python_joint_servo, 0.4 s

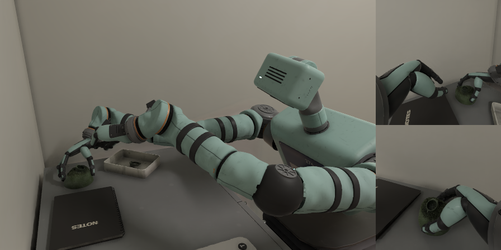R joints 120 13 97 57 114 107 121, 808 -246 25, 3 66 -75, 100 -4 1, 67, tips 13 0 105, 18 78 106, 4 81 105. L joints 125 32 -64 70 70 -61 103, 742 -138 148, 23 -63 -74, -96 -2 -29, 4, tips 13 -27 105, 13 -52 105, 5 -37 62. Torso joints 29. Camera 800 597 460, -35 -87 -34, -93 38 0
right.servo_j([2.098, 0.224, 1.690, 0.989, 1.982, 1.868, 2.117])
right.gripper.move(0.067)
right.move_thumb(0.013, 0.000, 0.105)
right.move_index(0.018, 0.078, 0.106)
right.move_middle(0.004, 0.081, 0.105)
left.servo_j([2.178, 0.551, -1.117, 1.223, 1.218, -1.059, 1.795])
left.gripper.move(0.004)
left.move_thumb(0.013, -0.027, 0.105)
left.move_index(0.013, -0.052, 0.105)
left.move_middle(0.005, -0.037, 0.062)
torso.move(0.029)

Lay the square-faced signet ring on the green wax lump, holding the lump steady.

right.servo_j([2.098, 0.224, 1.689, 0.988, 1.980, 1.866, 2.121])
right.gripper.move(0.071)
right.move_thumb(0.013, -0.002, 0.105)
right.move_index(0.018, 0.081, 0.106)
right.move_middle(0.004, 0.084, 0.105)
left.gripper.move(0.039)
left.move_thumb(0.013, -0.001, 0.105)
left.move_index(0.013, -0.077, 0.105)
